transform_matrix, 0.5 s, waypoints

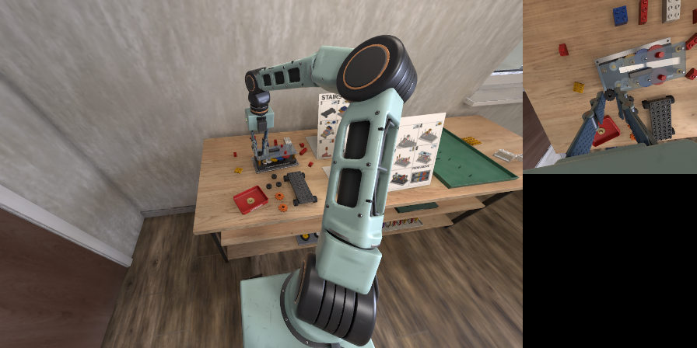R 572 51 117, 0 0 -100, 11 -99 0, 23. Base. Head -8 48. Camera -2 124 604, 66 -9 -74, -14 -99 0
matrix: 0.994 0.108 0.004 0.572 0.108 -0.994 -0.001 0.051 0.004 0.001 -1.000 0.117; gripper: 0.023
base: 0.000 0.000 0.000
head: -0.138 0.836

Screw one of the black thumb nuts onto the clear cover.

matrix: 0.994 0.107 0.005 0.573 0.107 -0.994 -0.001 0.052 0.004 0.001 -1.000 0.110; gripper: 0.010
head: -0.136 0.834
